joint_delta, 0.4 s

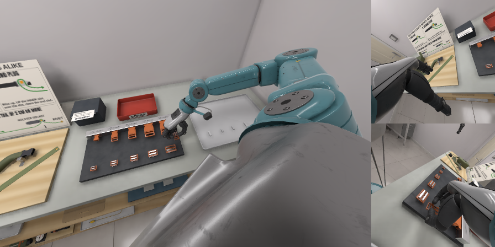R joints 46 81 -65 123 92 -42 -26, 344 -261 47, -11 6 -99, 51 86 -1, 6, tips 17 32 107, 18 61 108, 7 45 63. L joints 52 36 -24 129 41 -115 44, 462 226 227, 0 0 -100, -100 0 0, 96, tips 15 12 123, 21 -106 124, 4 -106 125. Torso joints 328. Base. Head -49 52. Camera 111 -57 527, 41 -47 -78, -75 -66 0

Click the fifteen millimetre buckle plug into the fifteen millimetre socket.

R453603487493659549307494t501502498i500495498m500500500
